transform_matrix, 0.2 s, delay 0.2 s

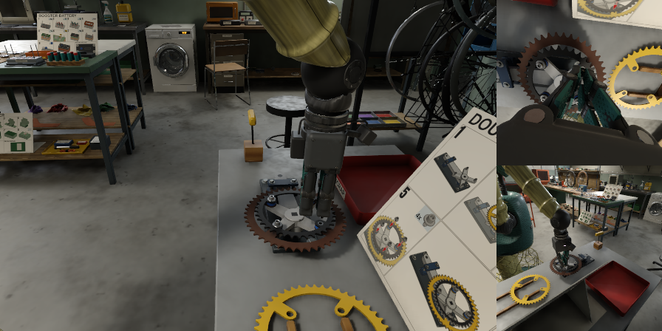R 523 -570 984, 0 0 -100, -90 -44 0, 8. Base. Camera 75 -714 1312, 74 46 -48, 53 -85 0
matrix: 0.438 -0.899 0.003 0.523 -0.899 -0.438 0.003 -0.570 -0.001 -0.004 -1.000 0.984; gripper: 0.008
base: 0.000 0.000 0.000

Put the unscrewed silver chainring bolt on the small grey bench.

matrix: -0.315 -0.949 0.005 0.572 -0.949 0.315 0.001 -0.551 -0.002 -0.005 -1.000 0.994; gripper: 0.007
